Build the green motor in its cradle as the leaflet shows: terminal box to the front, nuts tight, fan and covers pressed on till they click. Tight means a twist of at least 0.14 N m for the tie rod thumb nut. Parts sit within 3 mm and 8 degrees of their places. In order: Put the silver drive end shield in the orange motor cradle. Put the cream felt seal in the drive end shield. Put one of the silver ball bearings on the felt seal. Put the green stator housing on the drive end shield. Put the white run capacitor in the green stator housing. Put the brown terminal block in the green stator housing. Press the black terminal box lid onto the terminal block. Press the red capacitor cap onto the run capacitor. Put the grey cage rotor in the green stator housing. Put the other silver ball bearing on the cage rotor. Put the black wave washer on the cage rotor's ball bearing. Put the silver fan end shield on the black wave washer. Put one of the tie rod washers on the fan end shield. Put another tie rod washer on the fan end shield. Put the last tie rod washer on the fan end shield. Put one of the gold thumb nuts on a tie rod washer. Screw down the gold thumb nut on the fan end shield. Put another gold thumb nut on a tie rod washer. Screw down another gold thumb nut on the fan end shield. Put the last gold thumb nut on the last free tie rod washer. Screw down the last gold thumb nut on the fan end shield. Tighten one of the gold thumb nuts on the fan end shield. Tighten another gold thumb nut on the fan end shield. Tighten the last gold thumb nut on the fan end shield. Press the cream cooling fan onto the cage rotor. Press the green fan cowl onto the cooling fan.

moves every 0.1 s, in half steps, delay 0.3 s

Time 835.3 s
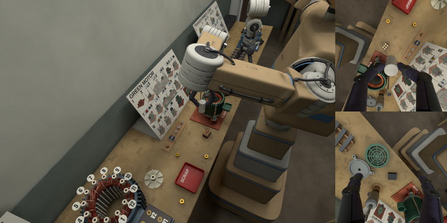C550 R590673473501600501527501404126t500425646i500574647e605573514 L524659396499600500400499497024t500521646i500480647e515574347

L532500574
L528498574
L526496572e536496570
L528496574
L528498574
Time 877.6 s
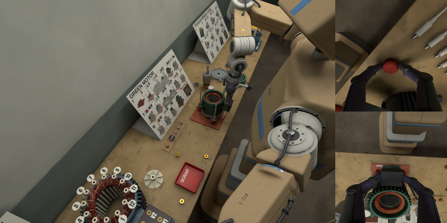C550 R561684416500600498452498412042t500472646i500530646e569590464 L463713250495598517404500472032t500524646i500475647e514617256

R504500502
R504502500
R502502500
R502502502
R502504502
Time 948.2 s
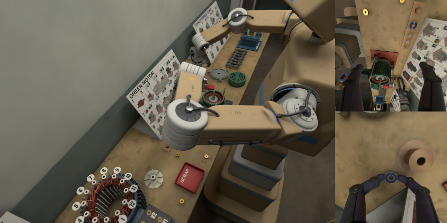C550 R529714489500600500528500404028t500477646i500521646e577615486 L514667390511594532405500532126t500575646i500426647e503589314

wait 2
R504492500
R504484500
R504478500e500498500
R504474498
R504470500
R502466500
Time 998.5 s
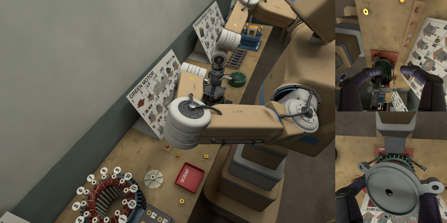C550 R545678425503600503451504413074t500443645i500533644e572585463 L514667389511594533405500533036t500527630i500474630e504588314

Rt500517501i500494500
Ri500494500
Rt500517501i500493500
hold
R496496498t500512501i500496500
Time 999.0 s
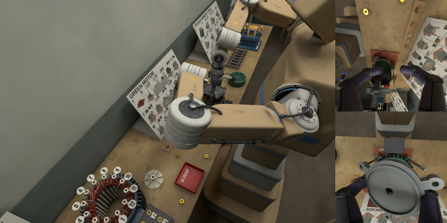C550 R545677425503600501451503413080t500443645i500540646e572584464 L515667389511594533405500533036t500527630i500474630e504588314

R498496498t500504500i500498500
R500496498t500499500i500501500
R502496498t500497500i500503500
R506496498t500498500i500504500
hold
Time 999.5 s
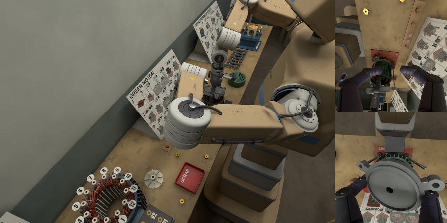C550 R545678425502600501452502412080t500443645i500540646e572584464 L514667390511594533405500533036t500527630i500474630e504588314

hold
hold
hold
Rt500496500i500510500
Rt500498501i500512501
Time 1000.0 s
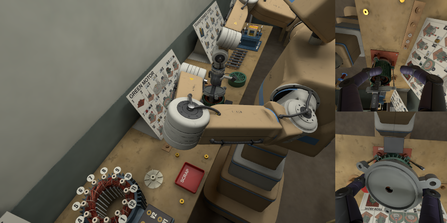C550 R545678425501600500453500412089t500439644i500545646e573584465 L514667389511594533405500533036t500527630i500474630e504587314

Rt500501501
Rt500508501i500502500
Rt500508501i500499500
hold
Rt500507501i500493501
hold
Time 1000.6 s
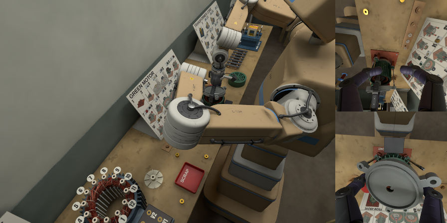C550 R545678425501600500453500412100t500440645i500557646e573584465 L514667389511594533405500533036t500527630i500474630e504587314

hold
hold
hold
hold
hold
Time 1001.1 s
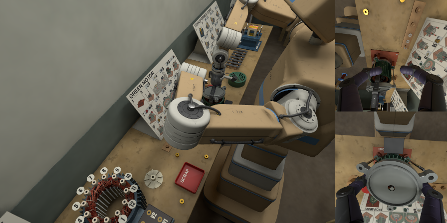C550 R545678424501600500452500412095t500443646i500555646e573584465 L514667389511594533405500533036t500527630i500474630e504587314

hold
hold
hold
hold
hold
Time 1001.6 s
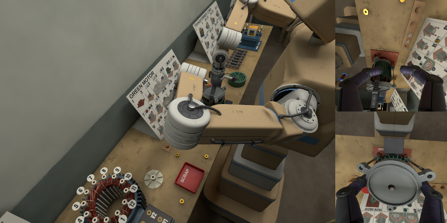C550 R545678424501600500452500412095t500443646i500555646e573584465 L514667389511594533405500533036t500527630i500474630e504587314

hold
hold
hold
hold
hold
hold
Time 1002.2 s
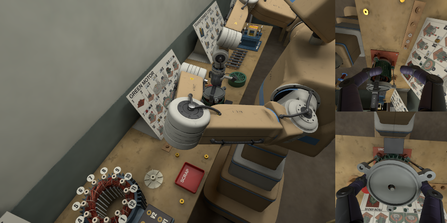C550 R545678424501600500452500412095t500443646i500555646e573584465 L514667389511594533405500533036t500527630i500474630e504587314

hold
hold
hold
hold
hold
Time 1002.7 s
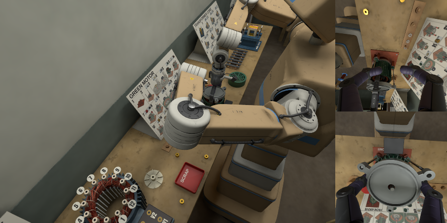C550 R545678424501600500452500412095t500443646i500555646e573584465 L514667389511594533405500533036t500527630i500474630e504587314

hold
hold
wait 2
Ri500495501
Rt500504500
hold
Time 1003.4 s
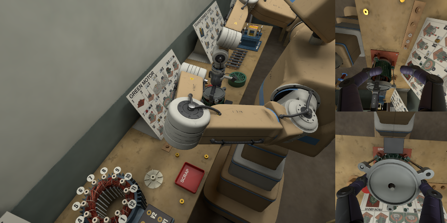C550 R545678424501600500452500412092t500445646i500554646e573585465 L514667389511594533405500533036t500527630i500474630e504587314

hold
hold
hold
hold
hold
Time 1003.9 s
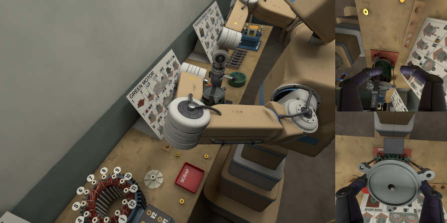C550 R545678424501600500452500412095t500444646i500555647e573584465 L514667389511594533405500533036t500527630i500474630e504587314

hold
hold
hold
hold
hold
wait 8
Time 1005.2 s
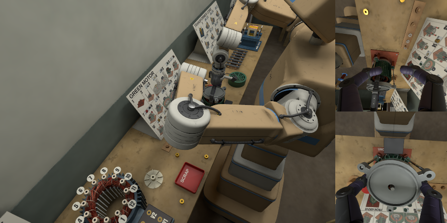C550 R545678424501600500452500412095t500443646i500555647e573584465 L514667389511594533405500533036t500527630i500474630e504587314

hold
hold
hold
hold
hold
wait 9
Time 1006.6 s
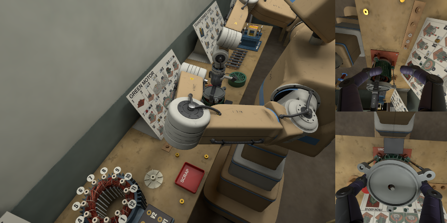C550 R545678424501600500452500412095t500444646i500555647e573584465 L514667389511594533405500533036t500527630i500474630e504587314

hold
hold
hold
hold
hold
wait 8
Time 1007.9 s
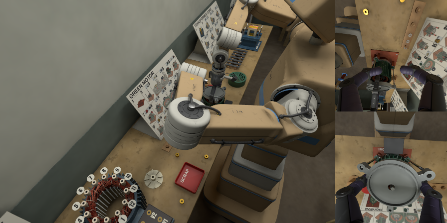C550 R545678424501600500452500412095t500443646i500555647e573584465 L514667389511594533405500533036t500527630i500474630e504587314

hold
hold
hold
hold
hold
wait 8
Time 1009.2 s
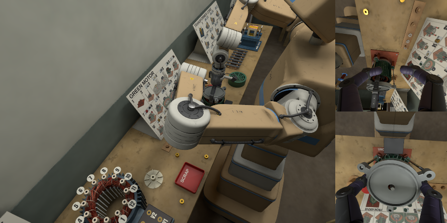C550 R545678424501600500452500412095t500443646i500555647e573584465 L514667389511594533405500533036t500527630i500474630e504587314

hold
hold
hold
hold
hold
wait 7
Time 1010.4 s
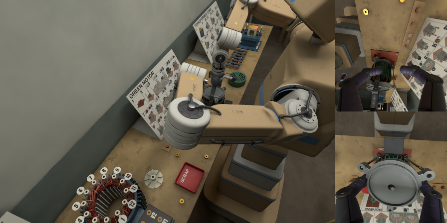C550 R545678424501600500452500412095t500443646i500555647e573584465 L514667389511594533405500533036t500527630i500474630e504587314

hold
hold
hold
hold
hold
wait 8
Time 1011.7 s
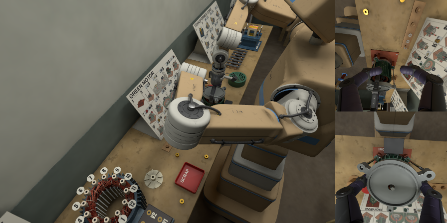C550 R545678424501600500452500412095t500443646i500555647e573584465 L514667389511594533405500533036t500527630i500474630e504587314

hold
hold
hold
hold
hold
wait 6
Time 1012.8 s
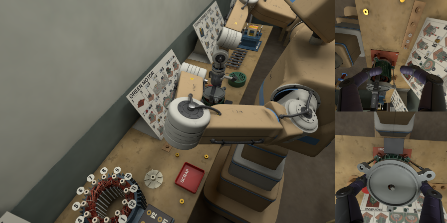C550 R545678424501600500452500412095t500444646i500555647e573584465 L514667389511594533405500533036t500527630i500474630e504587314

hold
hold
hold
hold
hold
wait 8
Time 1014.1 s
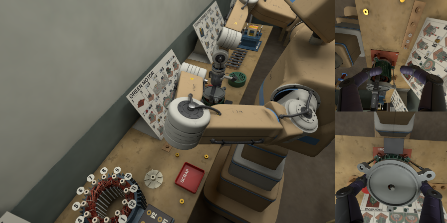C550 R545678424501600500452500412095t500443646i500555647e573584465 L514667389511594533405500533036t500527630i500474630e504587314

hold
hold
hold
hold
hold
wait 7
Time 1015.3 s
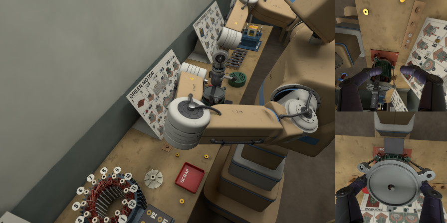C550 R545678424501600500452500412095t500443646i500555647e573584465 L514667389511594533405500533036t500527630i500474630e504587314

hold
hold
hold
hold
hold
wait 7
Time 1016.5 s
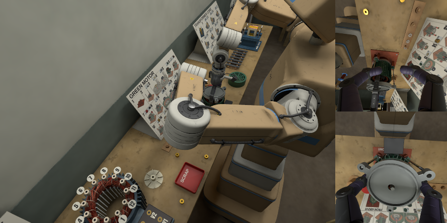C550 R545678424501600500452500412095t500444646i500555647e573584465 L514667389511594533405500533036t500527630i500474630e504587314

hold
hold
hold
hold
hold
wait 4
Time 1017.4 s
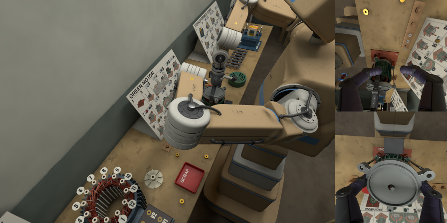C550 R545678424501600500452500412095t500443646i500555647e573584465 L514667389511594533405500533036t500527630i500474630e504587314

hold
hold
hold
hold
hold
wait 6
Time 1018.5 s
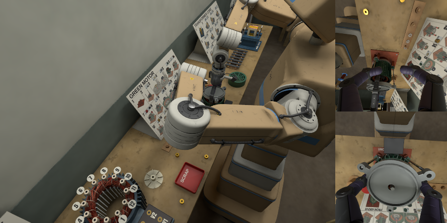C550 R545678424501600500452500412095t500443646i500555647e573584465 L514667389511594533405500533036t500527630i500474630e504587314

hold
hold
hold
hold
hold
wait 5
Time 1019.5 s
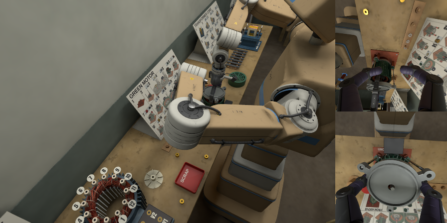C550 R545678424501600500452500412095t500444646i500555647e573584465 L514667389511594533405500533036t500527630i500474630e504587314

hold
hold
hold
hold
hold
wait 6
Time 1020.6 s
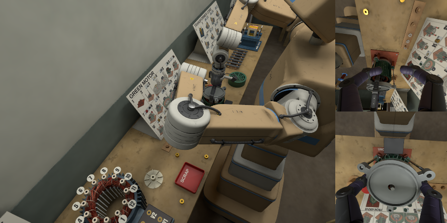C550 R545678424501600500452500412095t500443646i500555647e573584465 L514667389511594533405500533036t500527630i500474630e504587314

hold
hold
hold
hold
hold
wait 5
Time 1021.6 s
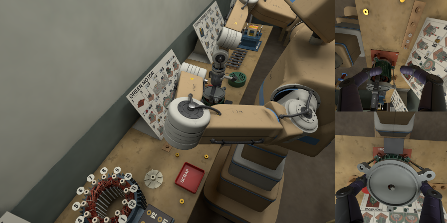C550 R545678424501600500452500412095t500443646i500555647e573584465 L514667389511594533405500533036t500527630i500474630e504587314

hold
hold
hold
hold
hold
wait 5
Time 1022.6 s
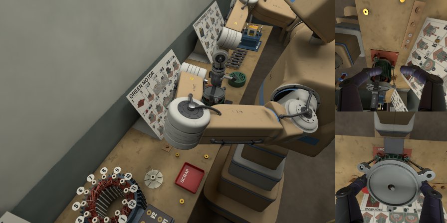C550 R545678424501600500452500412095t500444646i500555647e573584465 L514667389511594533405500533036t500527630i500474630e504587314

hold
hold
hold
hold
hold
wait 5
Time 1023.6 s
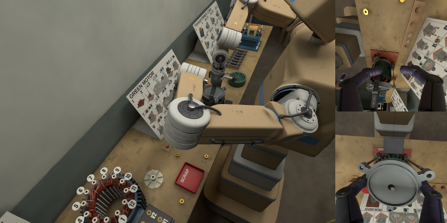C550 R545678424501600500452500412095t500444646i500555647e573584465 L514667389511594533405500533036t500527630i500474630e504587314

hold
hold
hold
hold
hold
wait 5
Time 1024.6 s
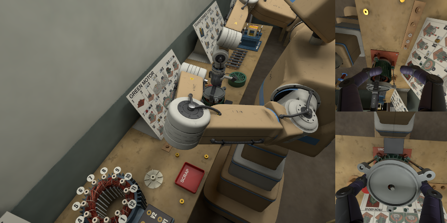C550 R545678424501600500452500412095t500443646i500555647e573584465 L514667389511594533405500533036t500527630i500474630e504587314

hold
hold
hold
hold
hold
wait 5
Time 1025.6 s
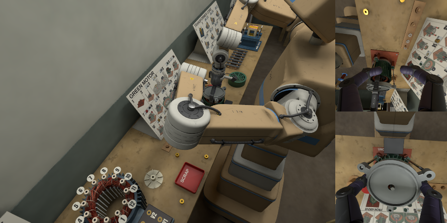C550 R545678424501600500452500412095t500443646i500555647e573584465 L514667389511594533405500533036t500527630i500474630e504587314

hold
hold
hold
hold
hold
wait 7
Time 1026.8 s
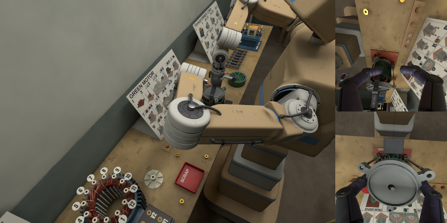C550 R545678424501600500452500412095t500443646i500555647e573584465 L514667389511594533405500533036t500527630i500474630e504587314

hold
hold
hold
hold
hold
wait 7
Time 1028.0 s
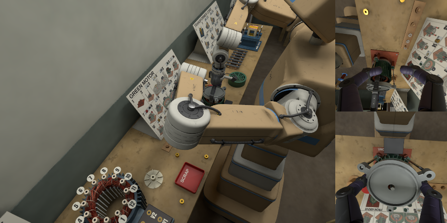C550 R545678424501600500452500412095t500444646i500555647e573584465 L514667389511594533405500533036t500527630i500474630e504587314

hold
hold
hold
hold
hold
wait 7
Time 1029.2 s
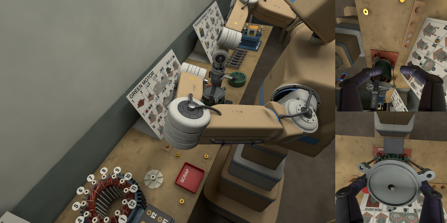C550 R545678424501600500452500412095t500444646i500555647e573584465 L514667389511594533405500533036t500527630i500474630e504587314

hold
hold
hold
hold
hold
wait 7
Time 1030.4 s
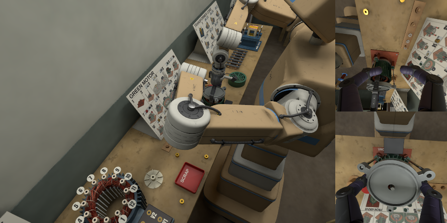C550 R545678424501600500452500412095t500444646i500555647e573584465 L514667389511594533405500533036t500527630i500474630e504587314

hold
hold
hold
hold
hold
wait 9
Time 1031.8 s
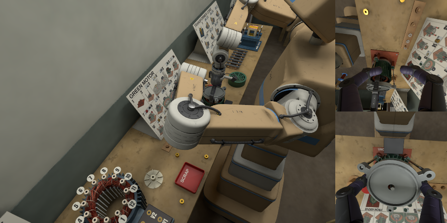C550 R545678424501600500452500412095t500444646i500555647e573584465 L514667389511594533405500533036t500527630i500474630e504587314

hold
hold
hold
hold
hold
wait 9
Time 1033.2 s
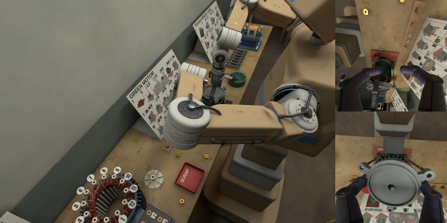C550 R545678424501600500452500412095t500444646i500555647e573584465 L514667389511594533405500533036t500527630i500474630e504587314

hold
hold
hold
hold
hold
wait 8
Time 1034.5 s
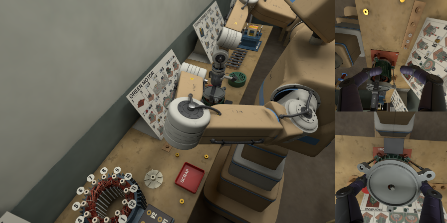C550 R545678424501600500452500412095t500443646i500555647e573584465 L514667389511594533405500533036t500527630i500474630e504587314

hold
hold
hold
hold
hold
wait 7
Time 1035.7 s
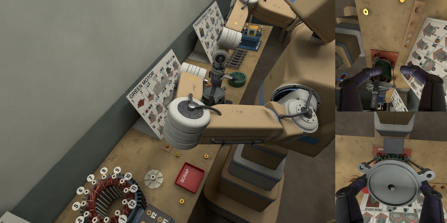C550 R545678424501600500452500412095t500444646i500555647e573584465 L514667389511594533405500533036t500527630i500474630e504587314

hold
hold
hold
hold
hold
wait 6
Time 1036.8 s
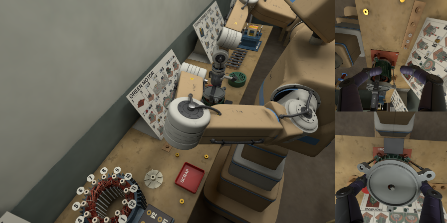C550 R545678424501600500452500412095t500444646i500555647e573584465 L514667389511594533405500533036t500527630i500474630e504587314

hold
hold
Rt500502501i500498501
Rt500499500i500501500
Rt500499500i500502500
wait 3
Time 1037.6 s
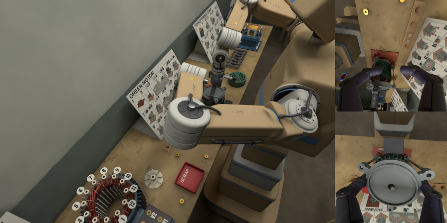C550 R545678425501600500452500412100t500441646i500558646e573584465 L514667389511594533405500533036t500527630i500474630e504587314

hold
hold
hold
Rt500498500i500501500
hold
